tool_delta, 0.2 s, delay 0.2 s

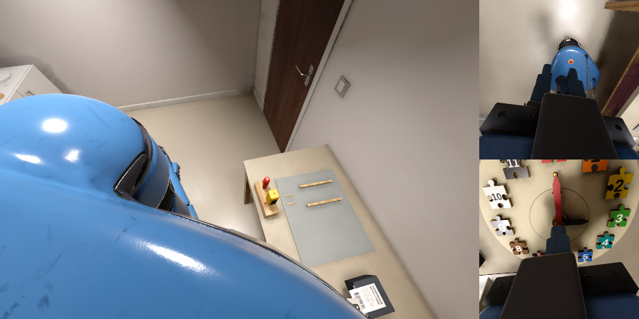R 655 866 -369, 0 100 -1, 30 -1 -95, 0. L -305 743 337, 0 100 0, 99 0 15, 26. Base. Camera 948, 0 85 52, 100 0 0

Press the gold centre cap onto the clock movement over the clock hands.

R500500508500500500500 L500500500 B500500500
